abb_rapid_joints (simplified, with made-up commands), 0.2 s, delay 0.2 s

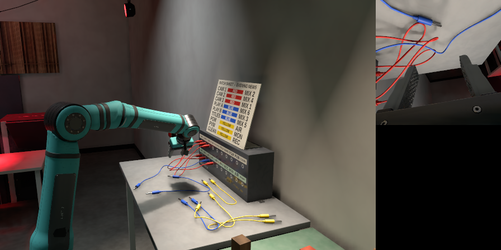R joints -35 6 99 42 67 -87, 552 509 154, -19 61 -77, -95 -30 -1, 58. Camera 390 -941 604, 15 97 -20, 99 -15 -1
MoveAbsJ [-34.9,5.9,99.1,41.5,67.1,-87.0], v10, fine, tool0;
g_MoveTo 58.5;

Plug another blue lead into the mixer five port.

MoveAbsJ [-31.7,9.6,102.4,41.6,87.8,-119.3], v300, fine, tool0;
